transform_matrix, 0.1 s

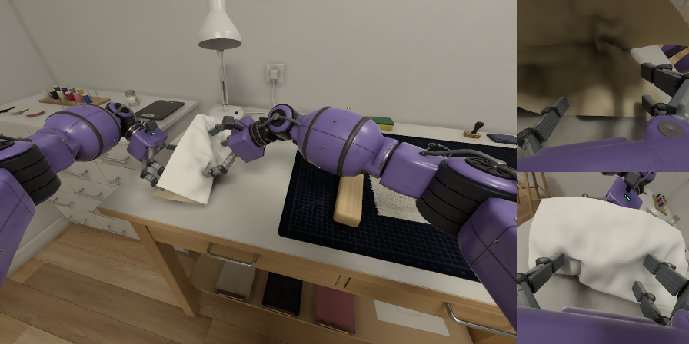R 650 290 82, 0 85 -53, 96 15 25, 128. L 625 383 19, -10 -80 -59, -99 1 15, 128. Camera 196 22 429, 75 21 -63, 26 -96 0
right matrix: -0.287 0.958 0.005 0.650 0.510 0.149 0.847 0.290 0.811 0.246 -0.531 0.082; gripper: 0.128
left matrix: 0.116 -0.988 -0.102 0.625 -0.600 0.012 -0.800 0.383 0.791 0.154 -0.591 0.019; gripper: 0.128

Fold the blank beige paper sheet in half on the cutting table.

right matrix: -0.273 0.961 -0.035 0.650 0.510 0.176 0.842 0.311 0.816 0.212 -0.538 0.070
left matrix: 0.124 -0.986 -0.108 0.624 -0.602 0.012 -0.798 0.383 0.789 0.164 -0.593 0.013
